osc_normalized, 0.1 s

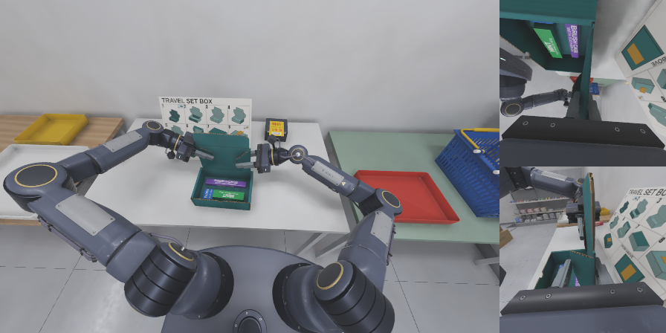R 473 90 165, 0 96 -28, 100 1 0, 41. L 484 209 168, 0 -89 -46, 100 0 0, 11. Base. Camera 46 9 710, 59 6 -80, 10 -99 0

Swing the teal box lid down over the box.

[-0.002, 0.005, 0.001, 0.000, 0.000, 0.000, 0.34, 0.000, 0.000, 0.000, 0.000, 0.000, 0.000, 0.84, 0.000, 0.000, 0.000]
